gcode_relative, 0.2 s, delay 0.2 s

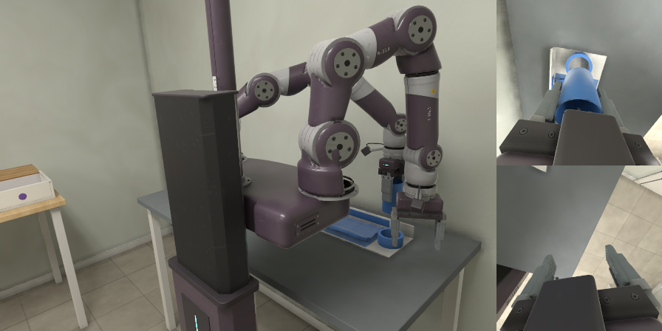R 263 -301 144, 0 0 -100, 53 -85 0, 86. L 444 -145 175, -1 0 -100, -100 1 1, 57. Base. Camera -521 -631 593, 61 74 -28, 76 -65 -7

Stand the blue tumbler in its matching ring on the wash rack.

T2 G91 G1 X-0.5 Y-0.1 Z-23.8 A0.0 B0.0 C0.0 S47.7
